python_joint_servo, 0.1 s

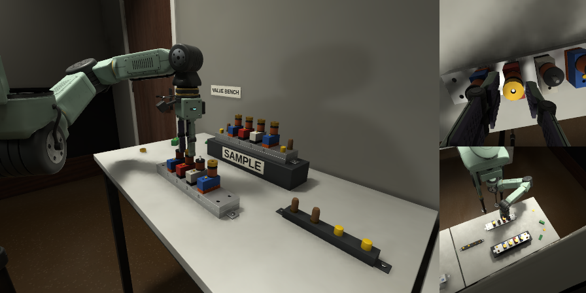R joints -62 109 69 124 63 96 127, 583 -33 967, 0 0 -100, -23 -97 0, 33. Torso joints 616. Base. Camera 248 -551 1175, 63 71 -32, 75 -66 1
arm.servo_j([-1.081, 1.896, 1.210, 2.161, 1.096, 1.671, 2.213])
arm.gripper.move(0.033)
torso.move(0.616)
base.move(0.000, 0.000, 0.000)

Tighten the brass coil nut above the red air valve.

arm.servo_j([-1.080, 1.896, 1.210, 2.159, 1.096, 1.671, 2.214])
arm.gripper.move(0.039)
